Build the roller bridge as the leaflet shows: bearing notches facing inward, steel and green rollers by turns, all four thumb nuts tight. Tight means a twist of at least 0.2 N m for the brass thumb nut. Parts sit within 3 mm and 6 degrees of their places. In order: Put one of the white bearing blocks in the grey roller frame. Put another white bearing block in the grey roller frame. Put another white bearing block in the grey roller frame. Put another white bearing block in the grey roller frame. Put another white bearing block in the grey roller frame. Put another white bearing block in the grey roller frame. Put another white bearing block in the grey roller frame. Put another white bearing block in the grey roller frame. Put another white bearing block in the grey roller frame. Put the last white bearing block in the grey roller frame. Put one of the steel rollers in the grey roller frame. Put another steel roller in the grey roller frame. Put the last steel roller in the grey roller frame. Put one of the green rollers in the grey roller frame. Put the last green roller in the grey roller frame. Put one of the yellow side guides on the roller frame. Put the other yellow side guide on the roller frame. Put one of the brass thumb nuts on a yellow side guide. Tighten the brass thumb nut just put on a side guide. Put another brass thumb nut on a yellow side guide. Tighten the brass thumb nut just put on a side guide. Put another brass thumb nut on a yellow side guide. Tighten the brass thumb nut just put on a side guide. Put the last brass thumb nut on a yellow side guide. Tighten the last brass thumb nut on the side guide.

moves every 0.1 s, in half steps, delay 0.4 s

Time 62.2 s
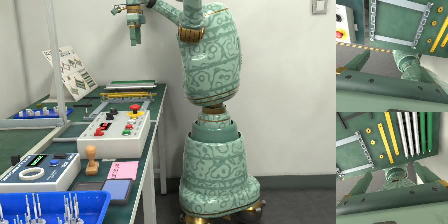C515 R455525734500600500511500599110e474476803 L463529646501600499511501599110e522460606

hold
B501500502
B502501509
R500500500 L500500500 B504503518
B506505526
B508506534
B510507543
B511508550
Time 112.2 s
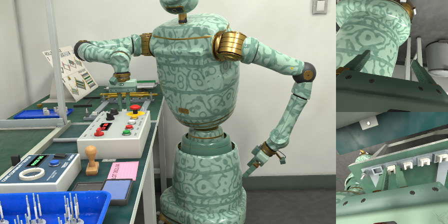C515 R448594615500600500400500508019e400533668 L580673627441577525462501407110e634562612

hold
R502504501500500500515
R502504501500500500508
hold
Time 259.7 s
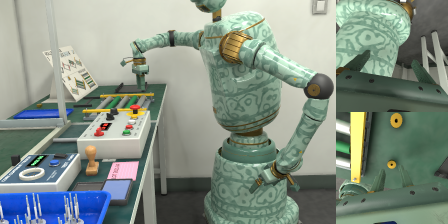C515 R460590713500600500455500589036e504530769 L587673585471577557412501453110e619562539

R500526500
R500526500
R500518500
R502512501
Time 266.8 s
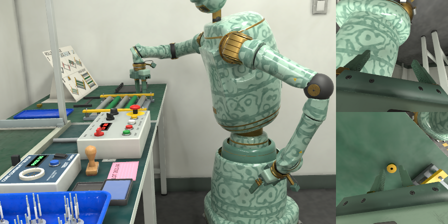C515 R459598711500600501573500431036e505548768 L587673585471577557412501453110e619562539

hold
R500500500500500500481
hold
hold
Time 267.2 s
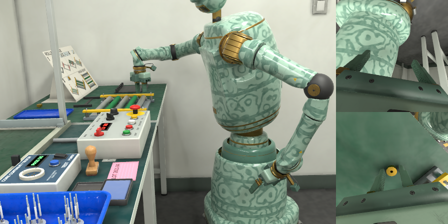C515 R459601711500600500573500431036e506550768 L587673585471577557412501453110e619562539

hold
hold
hold
R500490500
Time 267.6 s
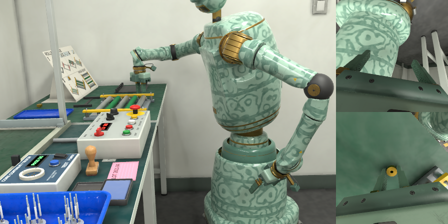C515 R459601712500600501573500431025e506550768 L587673585471577557412501453110e619562539

R500476500
R501458498
R501442498
R504436498500496500500
R508438491500488500500
R517454473500470500500
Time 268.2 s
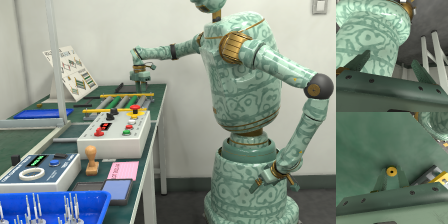C515 R459599712500600500573500431025e505549768 L586673585471577557412501453110e619562539

R529472452501448498500
R539486432501428498500
R545494422498418499500
R542500432498426499500
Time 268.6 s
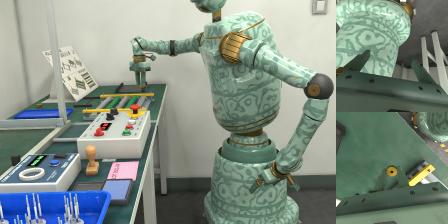C515 R460585710499600500576501434025e504543768 L587673585471577557412501453110e619562539

R534502448500442500500
R522512469500466500500
R511520486498484499500
R503514495
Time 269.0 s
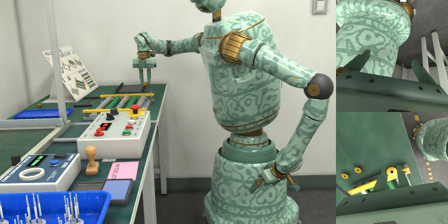C515 R468581697500600500598500480025e497544762 L586673585471577557412501453110e619562539

hold
hold
hold
R501504498
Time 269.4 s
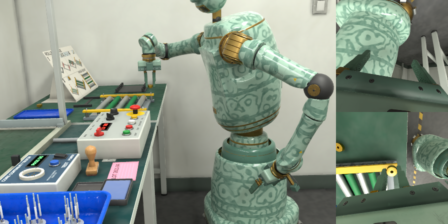C515 R474584689500600500600500510025e493548757 L586673585471577557412501453110e619562539

R502508494
R501512491
R501514491
R502514494
R501512498
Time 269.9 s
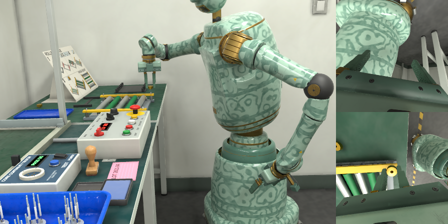C515 R474585689500600500599500510025e493548757 L587673585471577557412501453110e619562539

R500510500
R500508500500504500500
R500502500502522501500
R500502500500544500500
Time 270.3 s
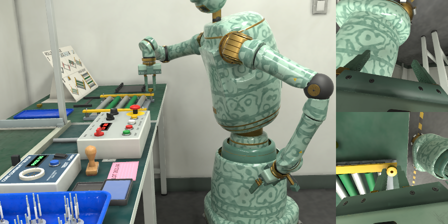C515 R474588687500600500599500510025e492551756 L586673585471577557412501453110e619562539

R500502500500574500500
R502502501500598500500
R502502501500608500500
R502502501500610500500
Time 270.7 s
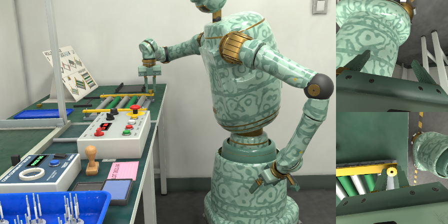C515 R474589687500600500600500503025e492551755 L587673585471577557412501453110e619562539

R503502499500610500500
R503502499501610498500
R503502499498610499500
R504502498498610499500
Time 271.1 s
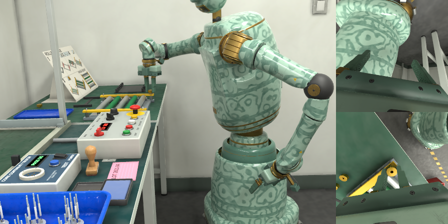C515 R473589687500600500580500440025e492546757 L587673585471577557412501453110e619562539

R504502498498610499500
R504500498498610499500
R502500497499610497500
R502500497498610499500
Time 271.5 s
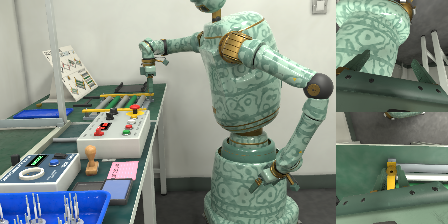C515 R472590687499600500509500400025e492541758 L586673585471577557412501453110e619562539

R502500497498610499500
R502500497498612499500
R500500496498610499500
R500500496498610499500
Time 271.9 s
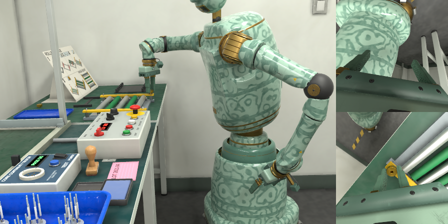C515 R472590688500600500432500427025e491536758 L586673585471577557412501453110e619562539

R500500496499610502500
R500500496499610502500
R499500494497612501500
R498500496497610501500
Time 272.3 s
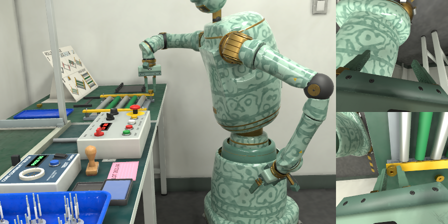C515 R473590689500600500400500502025e491532758 L587673585471577557412501453110e619562539

R499500497499610502500
R499500497499610502500
R499500497497610501500
R498500499500606500500
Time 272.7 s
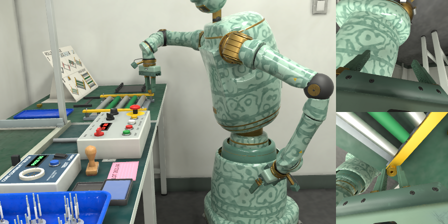C515 R474590689500600500435500576025e491527757 L587673585471577557412501453110e619562539

R498500499500586500500
R498500499499560502500
R498500499499530502500
hold
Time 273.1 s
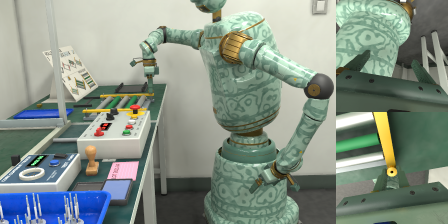C515 R474590688500600500513500599025e491523757 L587673585470577557412501453110e619562539

hold
R498500499500480500515
R498502499500452500508
R498502499499422502500
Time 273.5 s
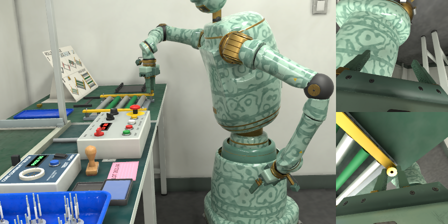C515 R474590688500600500556500583025e491521756 L587673585470577557412501453110e619562539

R500500500499398502500
R502500501500388500500
R502500501500386500500
R500498500500386500500
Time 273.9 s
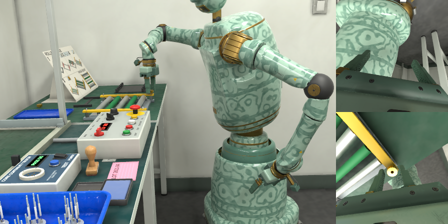C515 R474590688500600500541499591036e491521756 L587673585471577557412501453110e619562539

R500498500500384500500
R502500501500384500500
R502500501500386500500
R500500500502386501500
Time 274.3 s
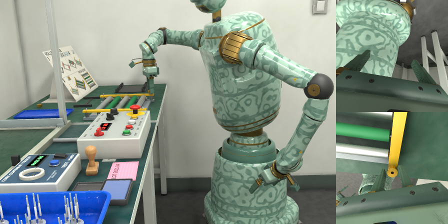C515 R474590688500600500461500592033e491526757 L586673585471577557412501453110e619562539

R500500500502386501500
R501500498500386500500
R502500501500386500500
R502500501500386500500
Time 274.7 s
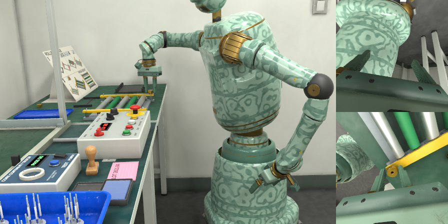C515 R473590688500600499404500528033e491531758 L587673585471577557412501453110e619562539

R500500500500386500500
R500500500500384500500
R500500500500384500500
R500500500500386500500
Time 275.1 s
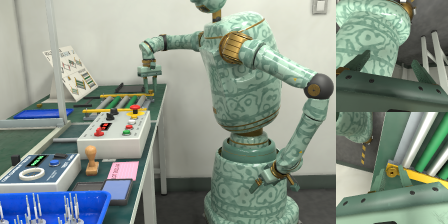C515 R472590688500600500417500444033e491535758 L586673585471577557412501453110e619562539

R502500501500386500500
R502498501499386502500
R500498500499386502500
R500500500500386500500
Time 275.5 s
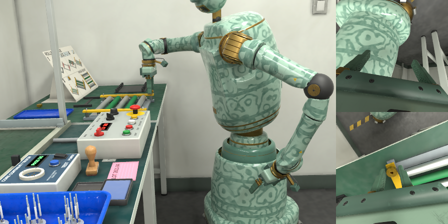C515 R473590687500600500491500400033e491540757 L586673585471577557412501453110e619562539

R501500498500384500500e501532491
R501500498500386500500
R500500500500390500500
R500500500500412500500
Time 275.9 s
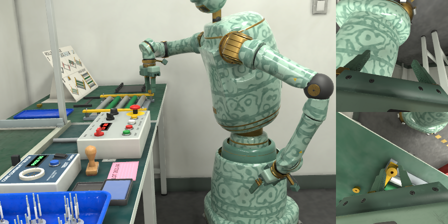C515 R473590687500600500571500429033e492545757 L587673585471577557412501453110e619562539

R502500501500444500485
R502500501500492500500
R500500500500538500500
R500500500500576500500
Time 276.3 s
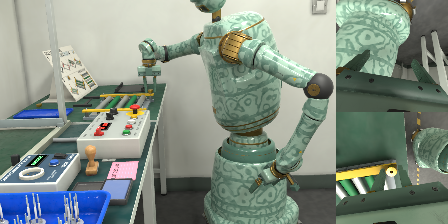C515 R474590687500600500600500509033e492551756 L586673585471577557412501453110e619562539

R500500500500602500500
R502500501500614500500
R502500501500616500500
R502500501501614498500
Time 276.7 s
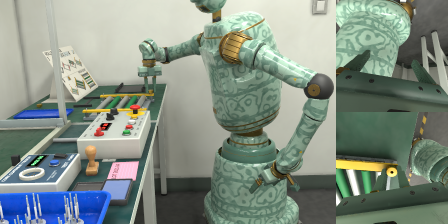C515 R474590687500600500598500519026e493552756 L587673585471577557412501453110e619562539

R502498501501614498500
R503498499500614500500
R503498499500614500500
R503498499500614500500
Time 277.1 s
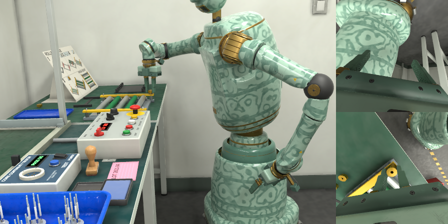C515 R473590687500600500580500440026e492546757 L586673585471577557412501453110e619562539

R503498499500614500500
R503498499498616499500
R503498499498616499500
R502498497500614500500
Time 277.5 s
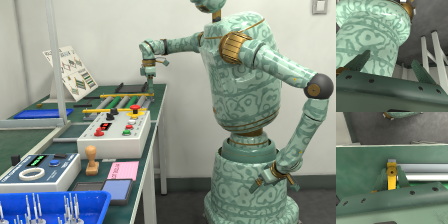C515 R472590687500600500505500400026e492540758 L586673585471577557412501453110e619562539

R502498497500614500500
R502498497498614499500
R502498497498614499500
R500498496498614499500
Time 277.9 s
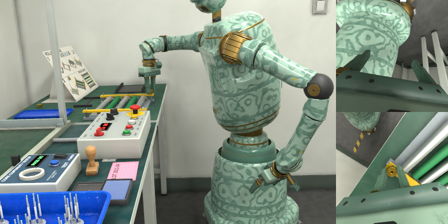C515 R472590688500600500426500433026e491535758 L586673585471577557412501453110e619562539

R500498496498614499500
R499498497499616502500
R499498497499616502500
R499498497500614500500
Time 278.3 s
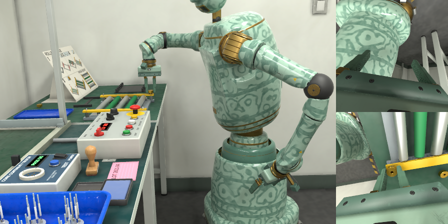C515 R473590689500600500401500514026e491531758 L586673585471577557412501453110e619562539

R499498497500614500500
R499498497499616502500
R499498497499610502500
R498498499499586502500
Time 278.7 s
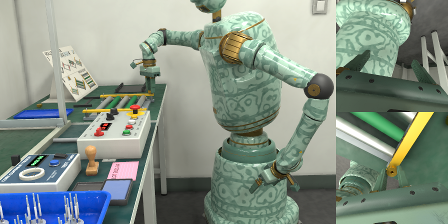C515 R474590689500600500448500585026e491526757 L587673585471577557412501453110e619562539

R498498499500560500500
R498498499500532500500
hold
hold
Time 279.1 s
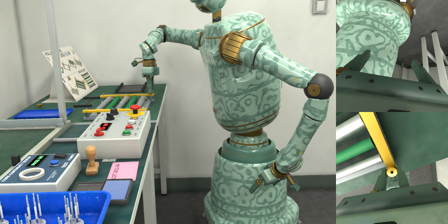C515 R474590688500600500532500595026e491522756 L587673585471577557412501453110e619562539

R500496500499478502515
R502496501499450502507
R502498501500420500500
R502500501500398500500
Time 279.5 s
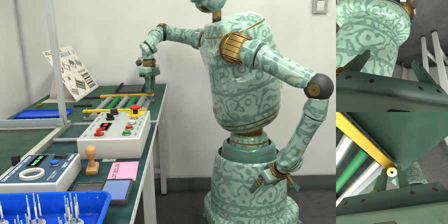C515 R474590688500600500557500582026e491520756 L587673585471577557412501453110e619562539

R500500500500388500500
R500500500500384500500
R500500500500386500500
R502500501502386501500
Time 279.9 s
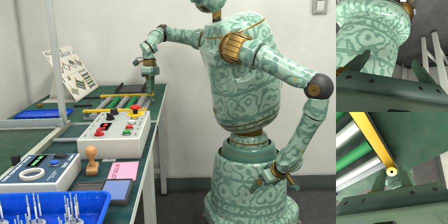C515 R474590688500600500525500597033e491522757 L587673585471577557412501453110e619562539

R502500501502386501500
R500498500500386500500
R500498500500386500500
R500500500500384500500
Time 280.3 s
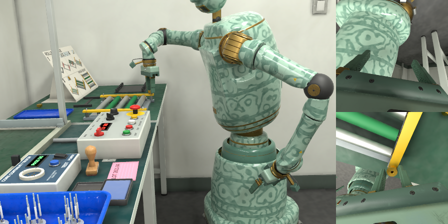C515 R474590689500600499442501581033e491527758 L586673585471577557412501453110e619562539

R501500498500384500500
R501500498500386500500
R502500501500386500500
R502500501499386502500
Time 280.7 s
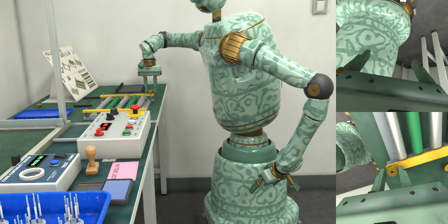C515 R473590688500600500400500507033e491531758 L586673585471577557412501453110e619562539

R500500500499386502500
R500500500500384500500
R500500500500384500500
R500498500500386500500
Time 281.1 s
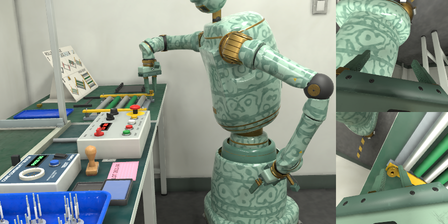C515 R473590688501600500431500427033e491536758 L587673585471577557412501453110e619562539

R500498500499386502500
R500500500499386502500e503532495
R502500501500386500500
R502500501500386500500
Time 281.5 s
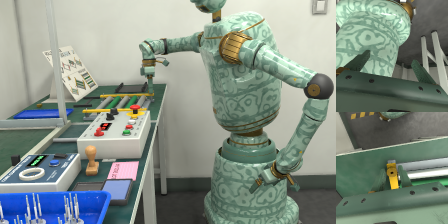C515 R473590687501600500513500401033e492541758 L586673585471577557412501453110e619562539

R500500500500386500500
R500500500500390500500
R500500500500412500500
R501500498500444500485
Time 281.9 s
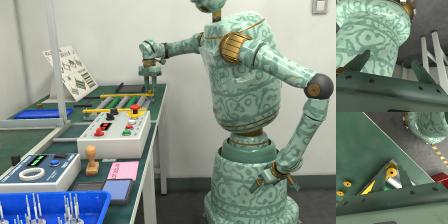C515 R474590687500600500585500447033e492547757 L587673585471577557412501453110e619562539

R500498500500492500500
R500498500500536500500
R502498501500576500500
R502498501500604500500
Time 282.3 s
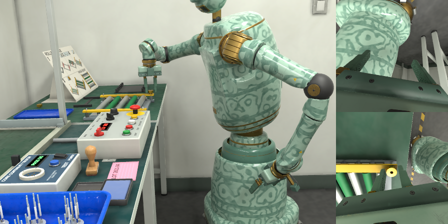C515 R474590687500600500597500523033e493552756 L586673585471577557412501453110e619562539

R502498501500614500500
R503498502500616500500
R503498502500618500500
R504498500501618498500
